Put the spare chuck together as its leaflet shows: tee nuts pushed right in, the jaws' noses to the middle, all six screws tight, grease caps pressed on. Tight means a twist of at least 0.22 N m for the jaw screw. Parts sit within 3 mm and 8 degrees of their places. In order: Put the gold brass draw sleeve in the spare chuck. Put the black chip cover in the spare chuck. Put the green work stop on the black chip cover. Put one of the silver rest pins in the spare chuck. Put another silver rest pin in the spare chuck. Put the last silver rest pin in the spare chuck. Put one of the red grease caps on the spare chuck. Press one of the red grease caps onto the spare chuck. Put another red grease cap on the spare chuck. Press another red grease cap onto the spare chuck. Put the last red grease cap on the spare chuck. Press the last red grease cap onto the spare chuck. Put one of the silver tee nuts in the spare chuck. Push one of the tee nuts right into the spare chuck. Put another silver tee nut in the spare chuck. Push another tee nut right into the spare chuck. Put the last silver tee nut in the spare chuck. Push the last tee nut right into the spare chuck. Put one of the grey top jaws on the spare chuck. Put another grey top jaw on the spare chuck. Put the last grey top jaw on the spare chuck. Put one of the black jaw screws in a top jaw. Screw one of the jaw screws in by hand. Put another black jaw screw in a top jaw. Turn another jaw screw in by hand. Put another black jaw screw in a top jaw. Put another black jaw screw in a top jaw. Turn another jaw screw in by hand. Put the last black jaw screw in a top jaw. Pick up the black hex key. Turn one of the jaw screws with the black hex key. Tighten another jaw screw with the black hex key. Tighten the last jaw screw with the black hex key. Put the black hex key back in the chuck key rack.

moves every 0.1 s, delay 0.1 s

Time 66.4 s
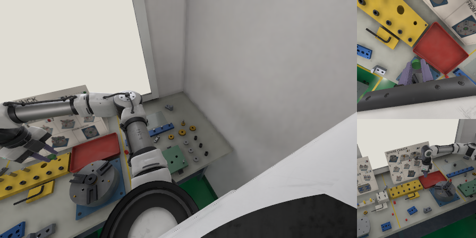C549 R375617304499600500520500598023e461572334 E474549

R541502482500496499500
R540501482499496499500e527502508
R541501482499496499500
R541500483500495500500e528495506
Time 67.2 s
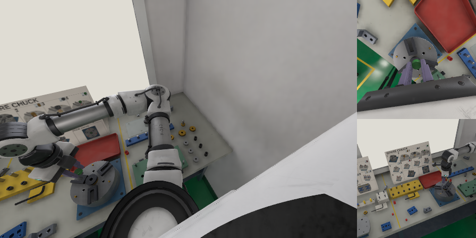C549 R407618289499600500508500600023e483570339 E474549

R508517497
R502515498
R500509499
R500504500
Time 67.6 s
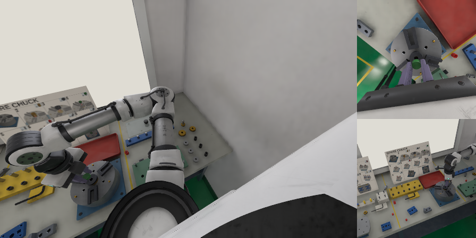C549 R410624288499600500507500600023e484573339 E474549

hold
hold
hold
R499501499
R499503499
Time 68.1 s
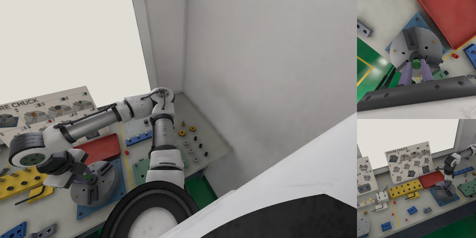C549 R410625288499600500507500600023e484573339 E474549

R499504500
R500504500
R500504500
R500505500
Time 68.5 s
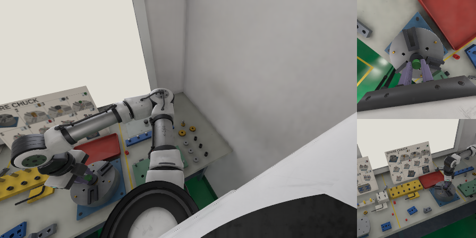C549 R410626288499600500507500600023e484574339 E474549

R500505500
R500505500
R500504500
R500504500
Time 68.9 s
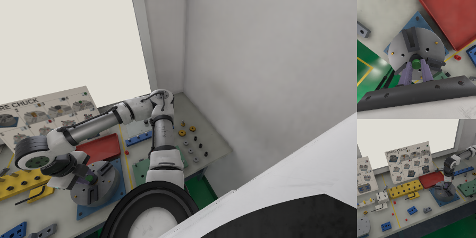C549 R410629288499600500507500600023e484575339 E474549

R500504500
R500504500
hold
R500501500
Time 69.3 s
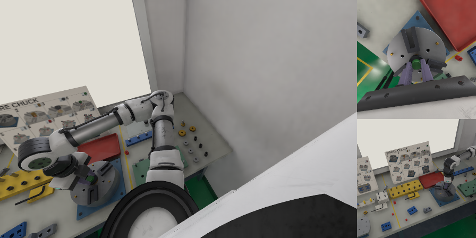C549 R409630288499600500507500600023e484576339 E474549

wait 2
R500501500500500500514
R500501500500500500511
hold
R500500500
R500498500
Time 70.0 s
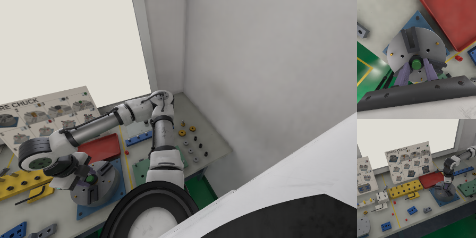C549 R409630288499600500507500600037e484576339 E474549

R500496500
R500492501500501500500
R499486502500503500500
R499480502500506500500
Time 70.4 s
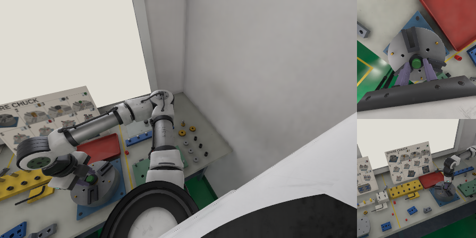C549 R409628288499600500508500600034e484575339 E474549

R499476503500509500505
R499476504500511500500e501484499
R498479505500512500500
R498486503500509500500
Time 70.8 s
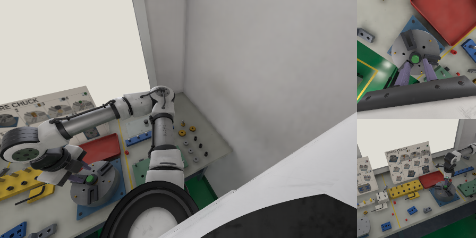C549 R409618290499600500522500598038e484568339 E474549

R499494502500505500497
hold
hold
R500500500500500500507
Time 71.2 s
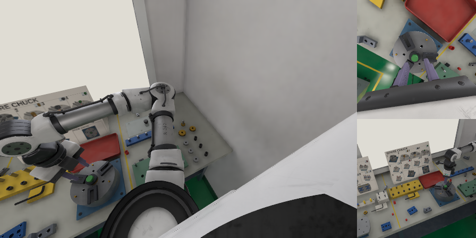C549 R409615290499600500528500596039e484567339 E474549

hold
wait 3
B500501500
B499504500
B498508500
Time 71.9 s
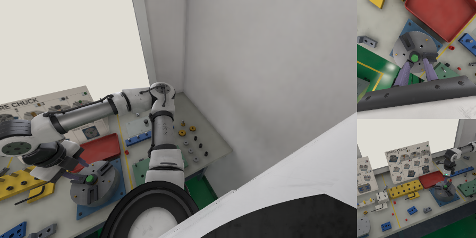C549 R409615290499600500528500596036e484567339 E474549

R500500499 B497512500
B496516500
B496520500
B495523500
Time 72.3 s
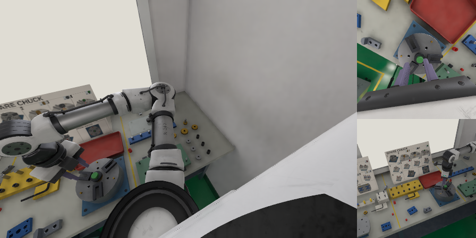C549 R409615290499600500528500596036e484568339 E474549

B494527500
B493530500
B493534500
B492536500
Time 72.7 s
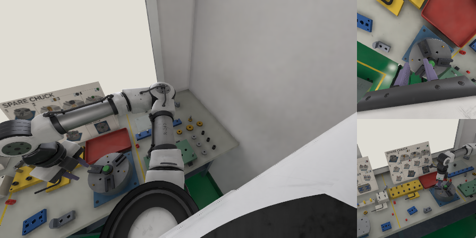C549 R409615290499600500528500596036e484568339 E474549

B492538500
B491540500
B491543500
B490544500
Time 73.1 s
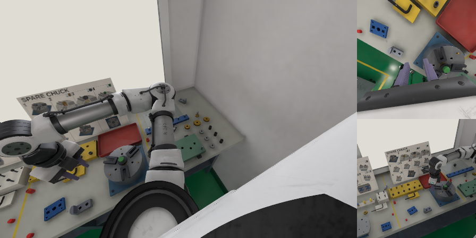C549 R409615290499600500528500596036e484567339 E474549

B490545500
B490545500
B490546500
B490546500
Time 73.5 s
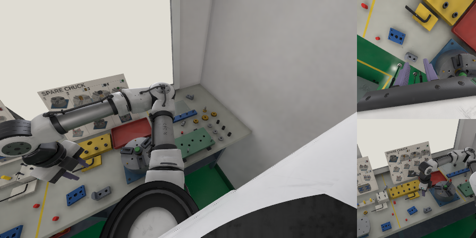C549 R409615290499600500528500596036e486567341 E474549

B490546500
B491544500
B491543500
B491542500
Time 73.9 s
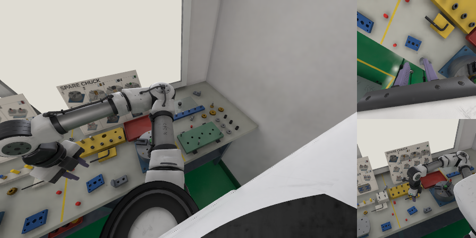C549 R409615290499600500528500596036e484567339 E474549

B491540500
B492538500
B492535500
B493532500
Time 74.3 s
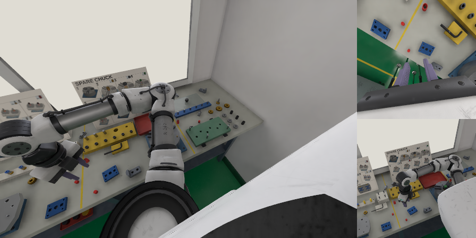C549 R409615290499600500528500596036e485567339 E474549

B494529500
B495526500
B495522500
B496518500
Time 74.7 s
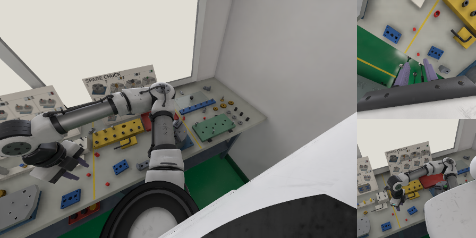C549 R409615290499600500528500596036e485567339 E474549

B496515500
B497511500
B499507500
hold
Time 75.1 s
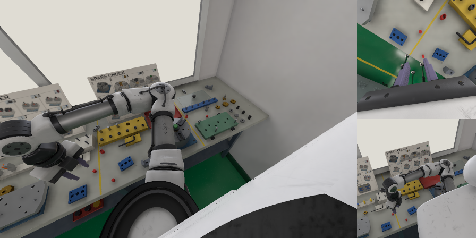C549 R409615290499600500528500596036e485568339 E474549

hold
hold
hold
hold
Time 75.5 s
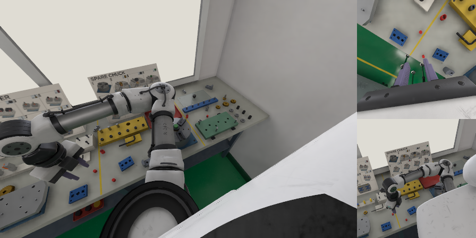C549 R409615290499600500528500596036e485568339 E474549

hold
R500500502
R500502508500503500500
R499504517500506500500
R498507528500509500500
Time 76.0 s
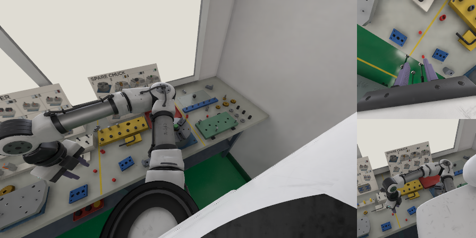C549 R409616293499600500531500595036e486568339 E474549

R498509537500511500500
R498511541500513500500
R497511541500513500503e515504500
R497510541500513500500
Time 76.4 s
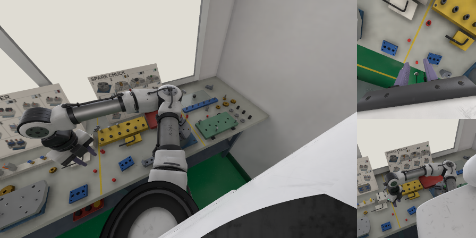C549 R408619308499600500546500589036e493571340 E474549

R498509541501513500500
R498508541501513500500
R498510540500513500496e507503500
R498510541500513500500
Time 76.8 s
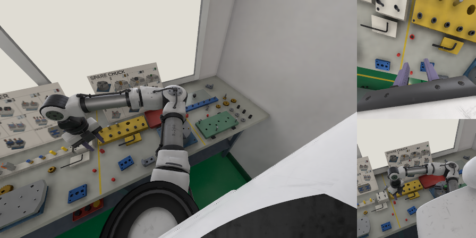C549 R407622325500600500562500578039e497572340 E474549

R498510541501513500494
R497510540501512500504
R497510540500512500500e498503500
R497510541500513501500
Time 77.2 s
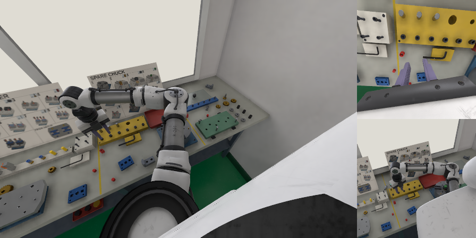C549 R406626345500600500577500564033e496573340 E474549

R497509541501513501500
R498509541501513500500
R498510539501512500500e491501500
R498507529500509500500
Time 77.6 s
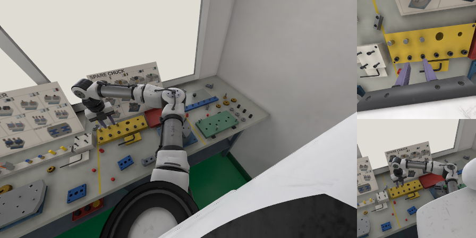C549 R406629360500600500587500550033e493574340 E474549

R499503517500506500500
R500501508
hold
hold
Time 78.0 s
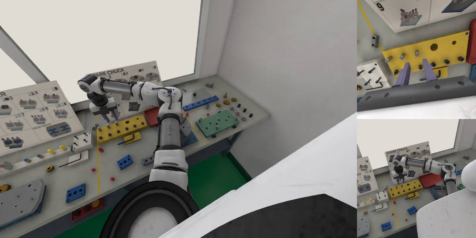C549 R405629367500600500590500544033e492573340 E474549

hold
R499505502501500500503
R499511505501500500497
R499517506500500500500
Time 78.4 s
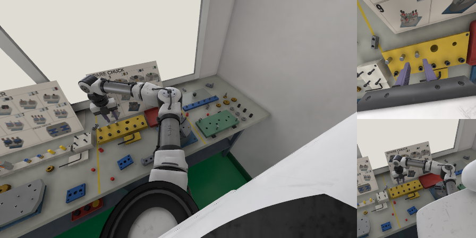C549 R405631368500600501590500544033e491574340 E474549

R499519507500500500496
R499518505500500500506
R499516502
R500512500
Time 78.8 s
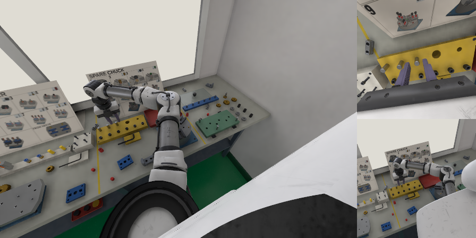C549 R405639369500600501590500544033e490578340 E474549

R500507500
R500503500
hold
R500500499500500500471
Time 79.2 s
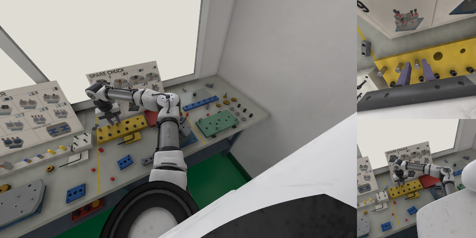C549 R405641370500600501590500544029e490579340 E474549

hold
hold
R500500500
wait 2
R500495500
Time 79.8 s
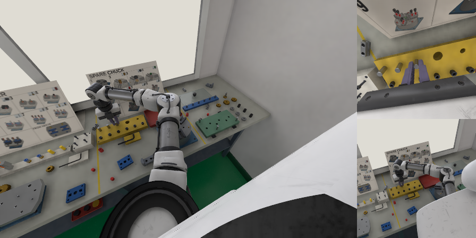C549 R405641369500600501590500544013e490579340 E474549

R500490500e501492500
R501482500
R503477500
R508473500
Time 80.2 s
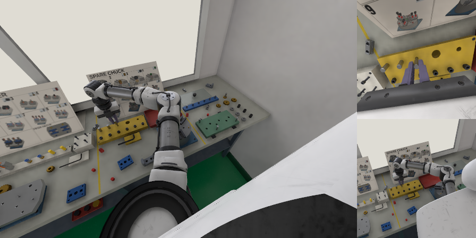C549 R405635369500600501590500544013e491576340 E474549

R513470500e513484499
R519466499
R524465499
R528467498
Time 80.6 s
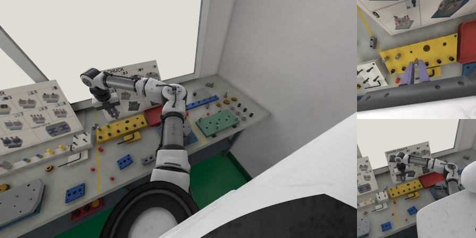C549 R413619369500600501590500544013e498568339 E474549

R532473498e529485496
R536482498
R540490498
R543497497e540500490
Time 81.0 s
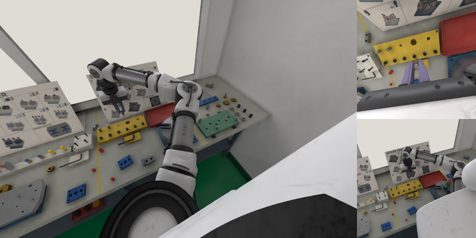C549 R428613368500600501590500544013e512566337 E474549

R545499498
R546500498
R546500498e539501484
R545499498
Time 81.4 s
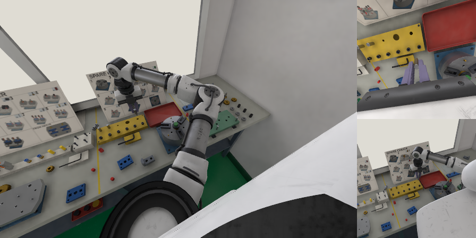C549 R447612367500600501590500544013e529566331 E474549

R544499498
R544499498e535502480
R545500498
R545499497
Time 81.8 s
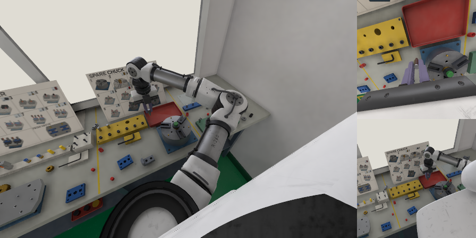C549 R466611366500600501590500544013e544567322 E474549

R545500497e531503475
R544501498
R542502499
R534505498e521504480
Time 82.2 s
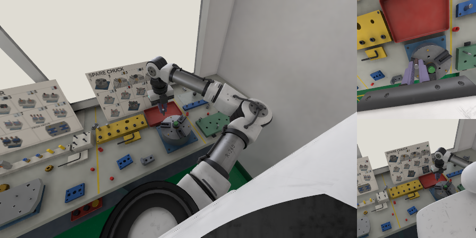C549 R484610365500600501590500544013e556567312 E474549

R526510498
R515515499
R506519500
R501515500
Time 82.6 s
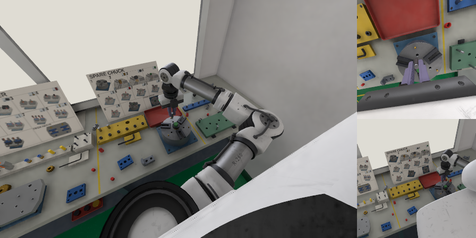C549 R491619364500600501590500544013e561572307 E474549

R500509500
hold
R500501500
hold
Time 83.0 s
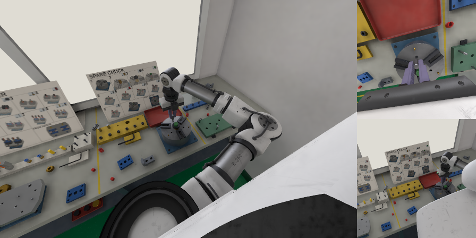C549 R492620364500600501590500544013e561574307 E474549

hold
R500502499
R500504500
R500505500
R500505500
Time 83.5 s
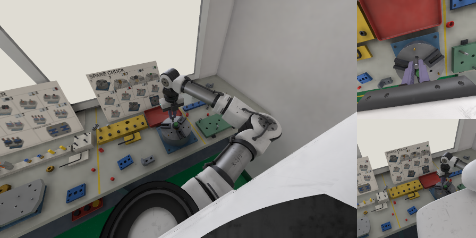C549 R492622364500600501590500544013e561574307 E474549

R500504500
R501504500
R501505500e501499499
R500505500
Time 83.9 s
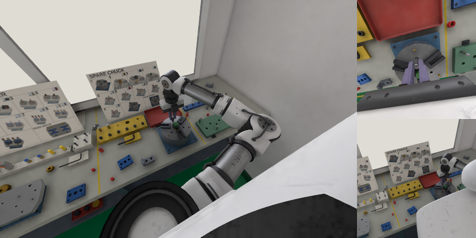C549 R492624364500600501590500544013e561576307 E474549

R500505500
R500506499
R500505499
R500504499
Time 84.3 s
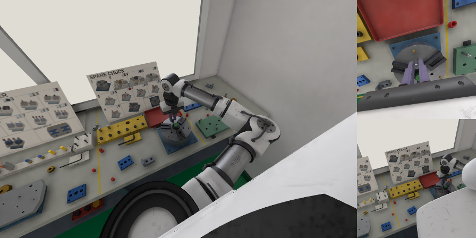C549 R492627364500600501590500544013e562577306 E474549

R500504499
R500503499
hold
hold
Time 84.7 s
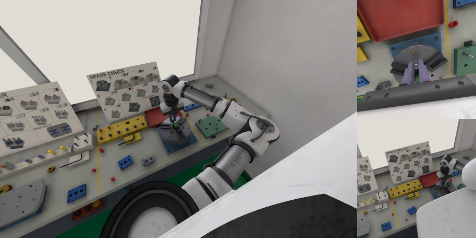C549 R492628364500600501590500544013e562578307 E474549

R500500499499500500514
R500499499499500500513
hold
hold
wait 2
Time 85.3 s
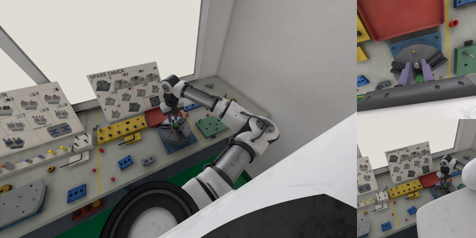C549 R492628364500600500590500544026e561578307 E474549

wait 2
R500493500
R500485500500500500505
R498477500
R494474499500500500503
